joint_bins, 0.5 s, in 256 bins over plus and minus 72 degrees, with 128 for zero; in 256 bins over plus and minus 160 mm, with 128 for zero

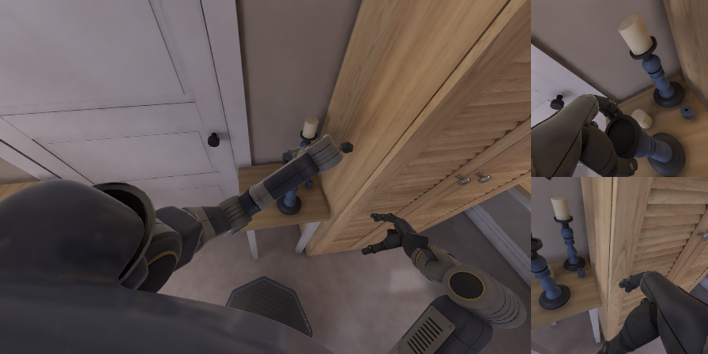R joints -5 -7 26 131 33 -88 10, 382 -188 983, 9 49 -87, 98 -18 0, 96, tips 15 -12 123, 23 106 124, 6 106 125, -10 40 66, -22 39 60. L joints -7 40 -33 88 -17 -113 68, 523 81 984, 0 0 -100, -75 -67 0, 68, tips 15 -7 124, 24 -89 125, 6 -90 125, -10 -41 66, -21 -39 59. Torso joints 643. Base. Camera 101 29 1495, 55 23 -80, 39 -92 0

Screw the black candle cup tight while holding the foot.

128 128 128 128 128 128 128 255 128 128 128 128 128 128 128 128 128 128 128 128 128 128 128 144 119 124 144 145 151 85 136 129 121 128 128 132 128 128 133 128 128 128 125 129 128 125 128 128 128 128
